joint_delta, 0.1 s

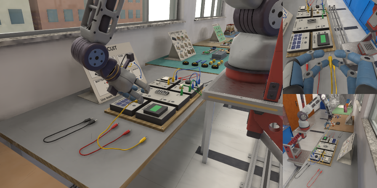R joints -49 50 108 -24 66 -104, 500 219 178, -12 -71 -69, -99 15 2, 22, tips 18 -20 131, 18 18 128, -18 13 146, -18 -10 144. Torso joints 561. Base. Camera 128 772 451, 51 -78 -37, -84 -54 -1

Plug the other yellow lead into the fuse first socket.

R513431548520469486500t500499500i500499500m499490496r500509496
